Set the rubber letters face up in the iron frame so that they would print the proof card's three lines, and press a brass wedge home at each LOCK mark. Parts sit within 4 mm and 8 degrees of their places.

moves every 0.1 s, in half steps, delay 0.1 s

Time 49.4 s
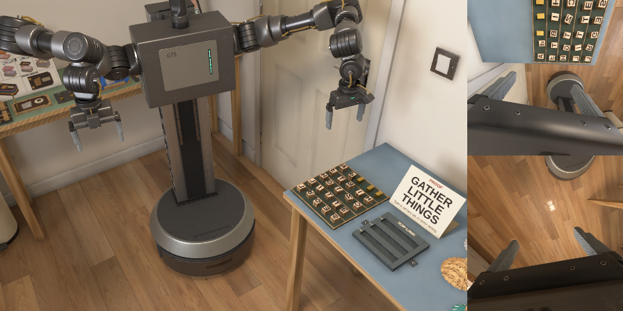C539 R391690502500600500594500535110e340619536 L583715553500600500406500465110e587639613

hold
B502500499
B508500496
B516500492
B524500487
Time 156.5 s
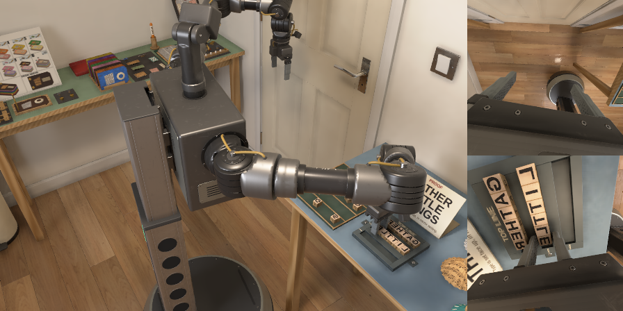C539 R601765477500600500415500447031e584669425 L537715649500600500536500407110e477639652

R500482500
R498464502
R493456515500502500500
R483458534500504500500
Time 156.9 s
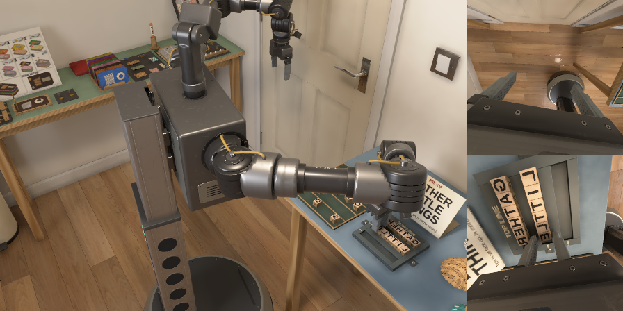C539 R601759478500600500415500447031e583666425 L537715649500600500536500407110e477639652

R470470561498506500500
R457486587498508500500e512480579
R448498606500510502500e510476601
R443500614500512502500e507484606
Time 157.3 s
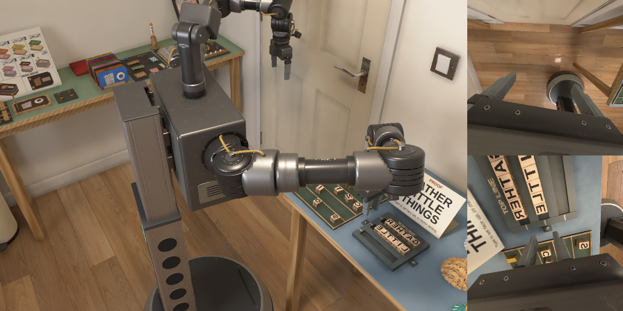C539 R593756494500600500412500452031e585662440 L537715649500600500536500407110e477639652

R443500614500512500500e501498610
R443500612500512500500
R450502600502510500500
R460506578502508500500
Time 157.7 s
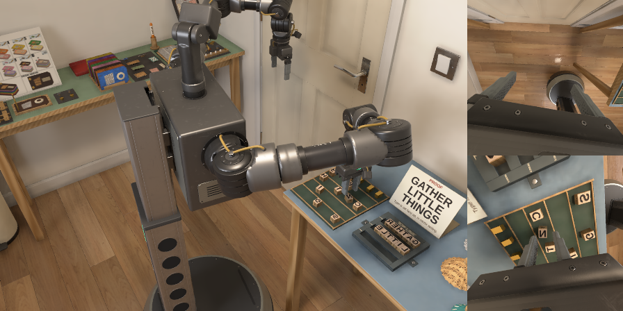C539 R582756517500600500409500459031e585662462 L537715649500600500536500407110e477639652

R475508549
R488508523500502500500
R497506506
hold
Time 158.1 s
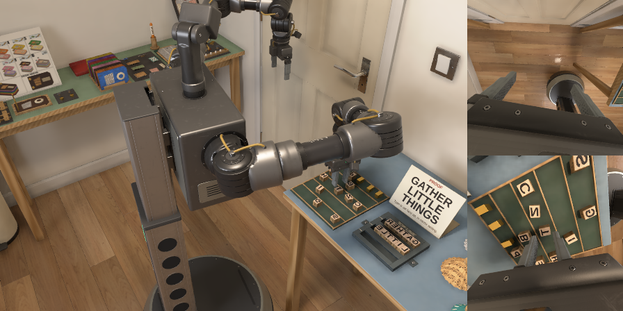C539 R578757524500600499408500461031e584664469 L537715649500600500536500407110e477639652

hold
hold
R500512500
R500526500
R500534500
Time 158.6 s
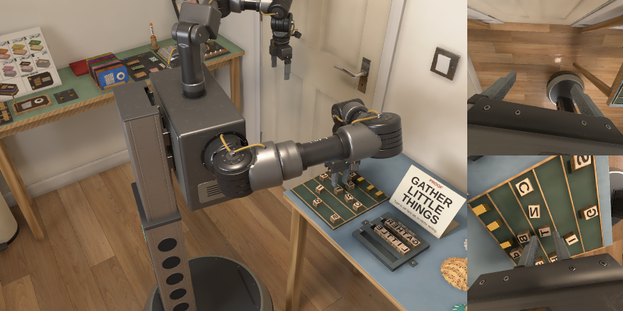C539 R578760524500600500408500461031e584666469 L537715649500600500536500407110e477639652

R500534500
R500528498
R500518498
R500508500
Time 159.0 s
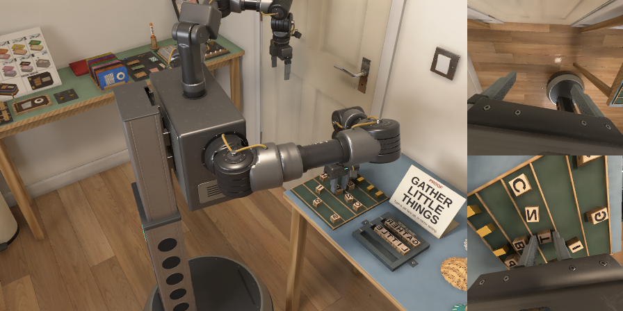C539 R578766524500600500408500461031e584670470 L537715649500600500536500407110e477639652

R500504500
hold
hold
R500498500500500500469
hold
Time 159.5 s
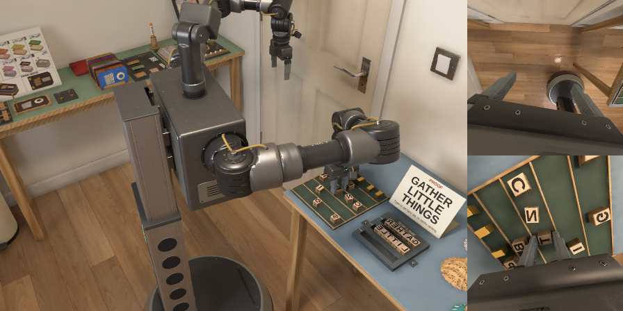C539 R578766524500600500408500461031e584671470 L537715649500600500536500407110e477639652

hold
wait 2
R500498498
R500490498
R500472500
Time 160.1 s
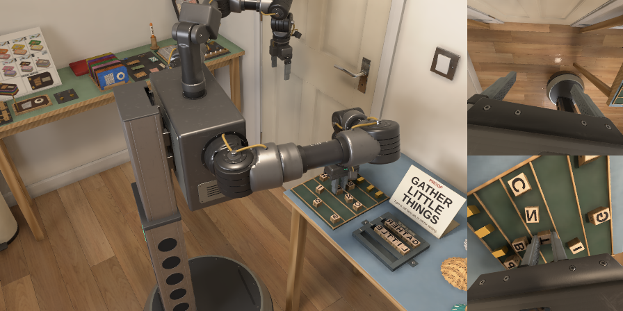C539 R578766524500600500408500461023e584670469 L537715649500600500536500407110e477639652

R500456498e499464494
R505454487500498500500e500458484
R511460471
R520476442500496500500
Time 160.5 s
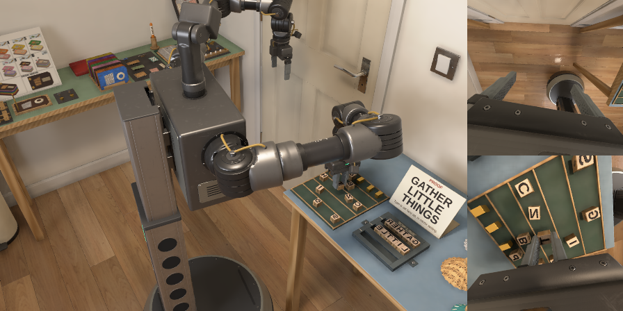C539 R579758522500600500408500461023e584663466 L537715649500600500536500407110e477639652

R532490414500494500500
R538500396500494502500
R539502390500494502500
R539500390500494500500
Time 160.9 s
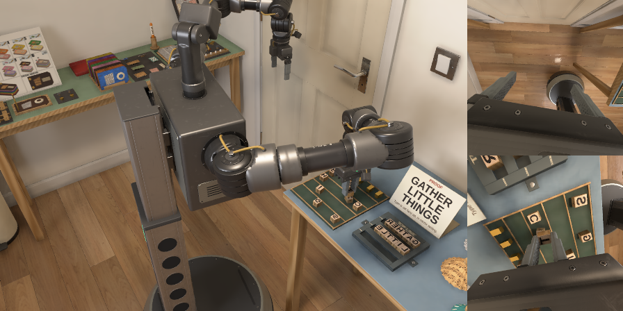C539 R586756504500600500410500457023e586662446 L537715649500600500536500407110e477639652

R537498392500494500500e490490399
R537498392498492500500
R539500390498492500500
R539502388500494500500
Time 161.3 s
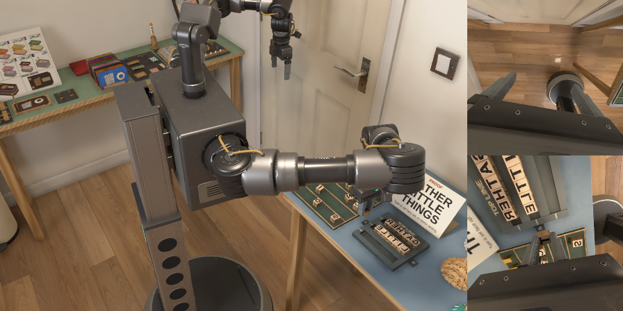C539 R593756482499600500412499452023e583661425 L537715649500600500536500407110e477639652

R539500390500494500500
R539500391500494498500e470496421
R536498402498494498500
R527498425
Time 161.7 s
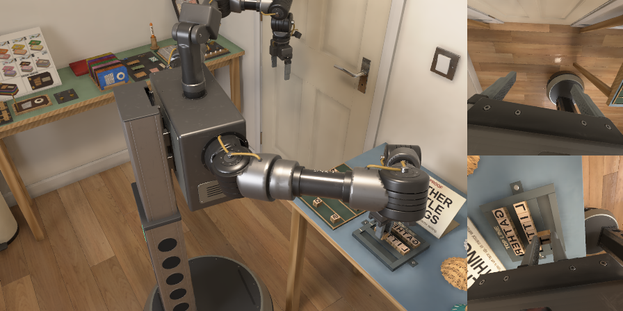C539 R601756459500600500414500449023e577661408 L537715649500600500536500407110e477639652

R515502454500498500500
R508506477500498500500
R503510494
R500510500
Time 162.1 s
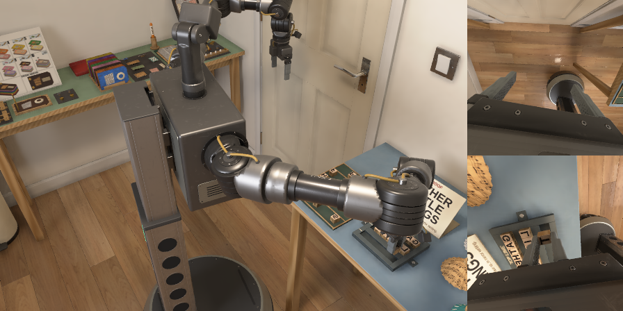C539 R605756450500600500415500447023e575662404 L537715649500600500536500407110e477639652

R500508502
R500504500
hold
R500500500
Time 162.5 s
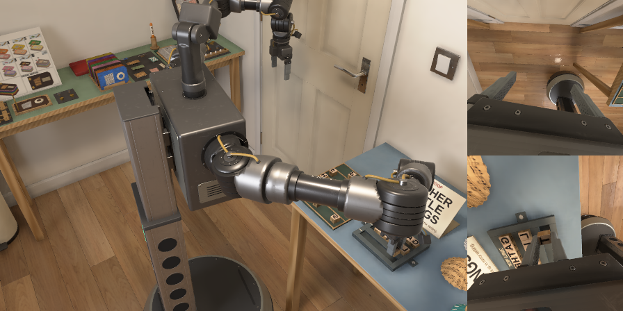C539 R605758450500600500415500447023e575662404 L537715649500600500536500407110e477639652

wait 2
R500510500
R500520500
R500524498
R500524498
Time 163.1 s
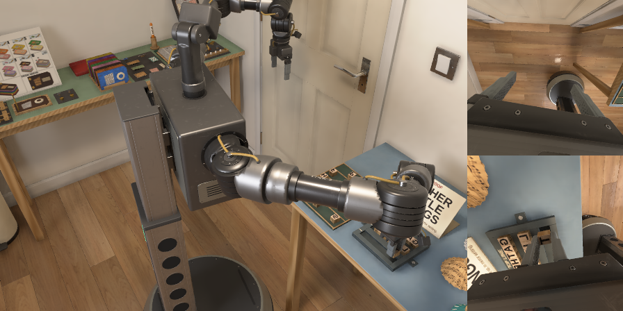C539 R605761450500600500415500447023e576664405 L537715649500600500536500407110e477639652

R500522500
R500518500
R502512498
R502508496
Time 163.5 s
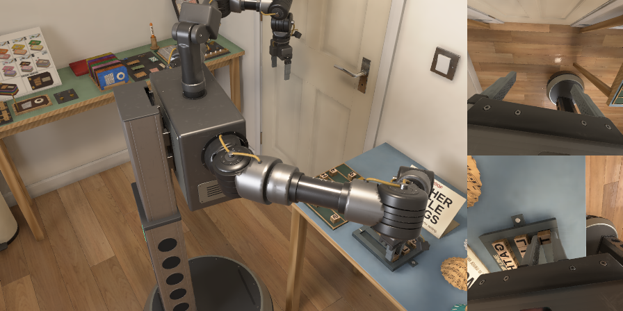C539 R605765450500600500415500447023e576667405 L537715649500600500536500407110e477639652

hold
hold
R500500498500500500515
R500500498500500500508
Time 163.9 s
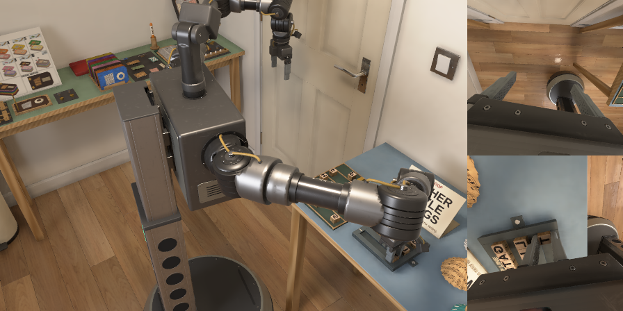C539 R605765450500600500415500447023e576667405 L537715649500600500536500407110e477639652

hold
hold
hold
hold
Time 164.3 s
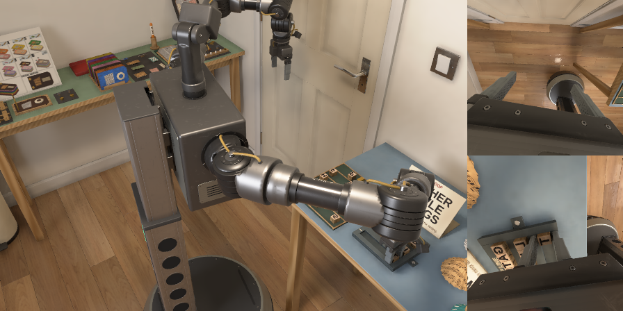C539 R605765450500600500415500447031e576667405 L537715649500600500536500407110e477639652

hold
R500498500
R500490500
R500474502
R498458504
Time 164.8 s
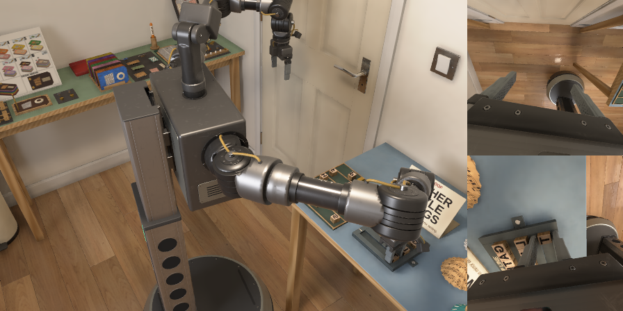C539 R605763450500600500415500447031e576666405 L537715649500600500536500407110e477639652

R490456521
R482462544500498500500e509472525
R471478575e521480552
R462492596500498500500e527490568
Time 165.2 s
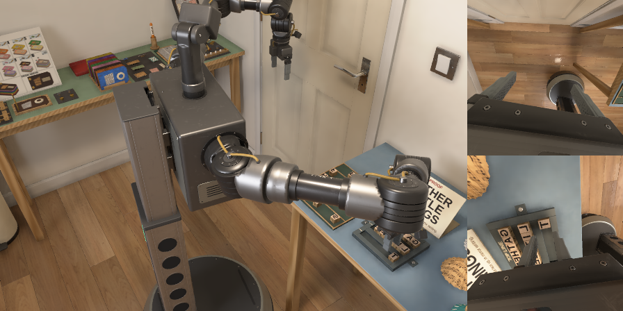C539 R602755458500600500416500446031e577661409 L537715649500600500536500407110e477639652

R455500609e530498581
R455500613500496500500e530496593
R455498611
R453500611
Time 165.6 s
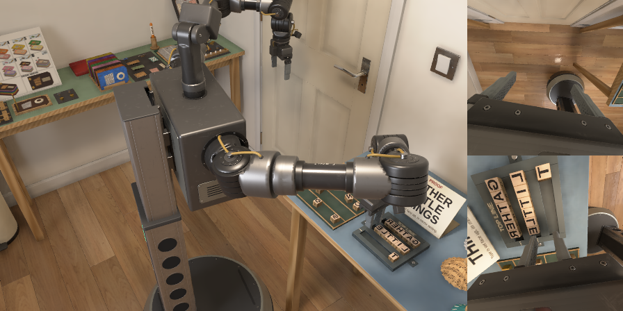C539 R593756481500600500417500445031e583660428 L537715649500600500536500407110e477639652

R455500611500498502500
R457500613
R455500613500496500500
R455500611e497500609
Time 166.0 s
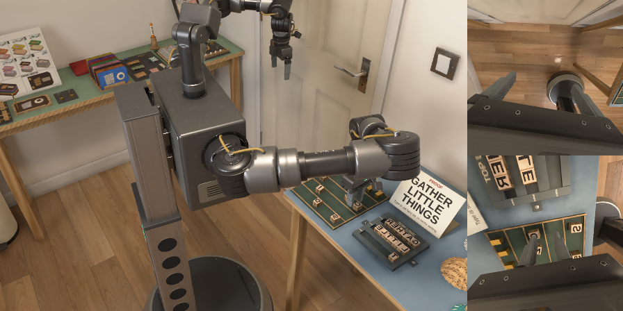C539 R583756504500600499418499443031e586661450 L537715649500600500536500407110e477639652

R455500611502498500500e489502612
R455500609502498500500e483502608
R455500609502496500500
R456500605
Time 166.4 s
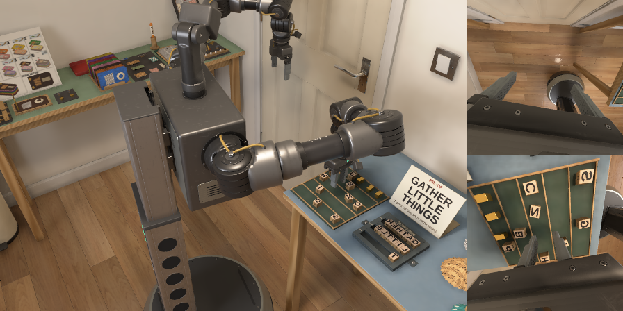C539 R574756527500600500419500442031e582662473 L537715649500600500536500407110e477639652

R465504588500498500500
R474506565
R486508536
R495506513
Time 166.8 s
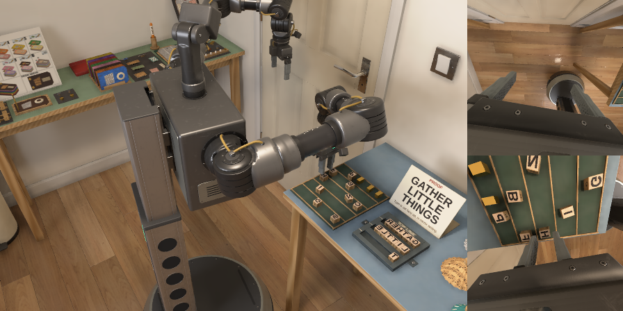C539 R568757542500600499419500441031e578664487 L537715649500600500536500407110e477639652

hold
R502502498
hold
hold
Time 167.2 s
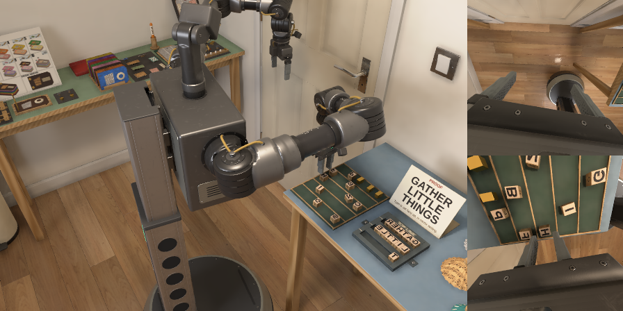C539 R569757542500600500419500441031e578664487 L537715649500600500536500407110e477639652

R500512500
R500524500
R500534500
R500536500
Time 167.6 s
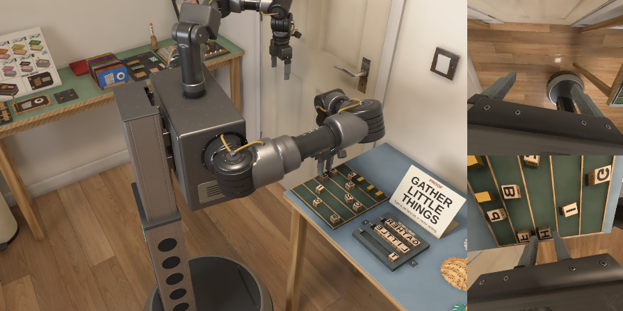C539 R569762542500600500419500441031e578667487 L537715649500600500536500407110e477639652

R500530498
R500518500
R500508500
hold
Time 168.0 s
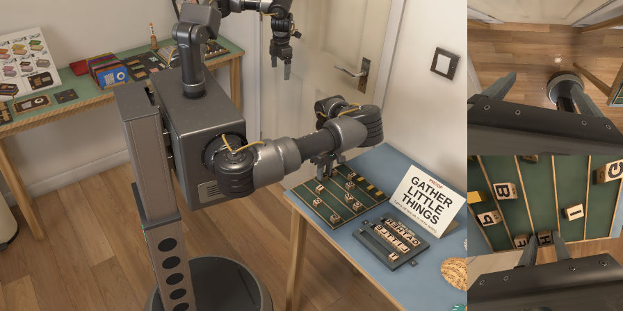C539 R569766542500600500419500441031e578671488 L537715649500600500536500407110e477639652

hold
R500500500500500500469
hold
hold
hold
